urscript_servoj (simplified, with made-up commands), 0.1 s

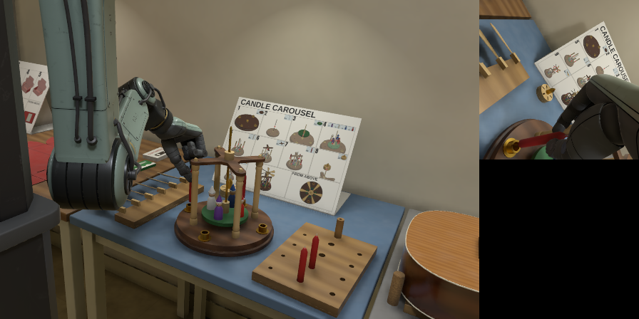R joints -33 -4 107 -36 -73 22, 521 140 138, 13 -36 -92, 99 11 9, 0, tips 20 44 148, 22 72 150, 8 54 75, -13 51 67. Torso joints 780. Base. Camera -276 -415 527, 83 44 -34, 49 -87 7
servoj([-0.5795, -0.0731, 1.8704, -0.6354, -1.2699, 0.3764])
rq_move(255)
set_thumb([0.020, 0.044, 0.148])
set_index([0.022, 0.072, 0.150])
set_middle([0.008, 0.054, 0.075])
set_ring([-0.013, 0.051, 0.067])
set_torso([0.780])
set_base([0.000, 0.000, 0.0000])

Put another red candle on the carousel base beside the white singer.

servoj([-0.5873, -0.0788, 1.8647, -0.6411, -1.2655, 0.3895])
set_thumb([0.021, 0.053, 0.145])
set_index([0.023, 0.062, 0.147])
set_middle([0.008, 0.053, 0.076])
set_ring([-0.013, 0.051, 0.068])
set_base([0.000, 0.000, -0.0001])
